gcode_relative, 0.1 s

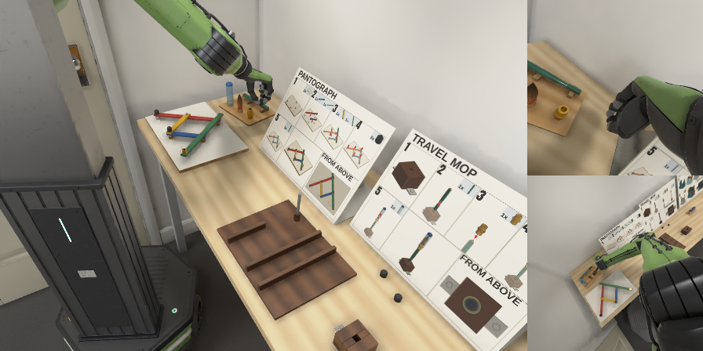R 330 -529 124, -3 -11 -99, 49 -87 8, 6, tips 15 34 124, 25 54 125, 6 56 125, -10 43 56. Base. Camera -847 -481 755, 77 -4 -64, -5 -100 0

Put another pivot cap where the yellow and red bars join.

G91 G1 X-3.0 Y4.2 Z0.2 A0.1 B-0.5 C3.0 S0.0
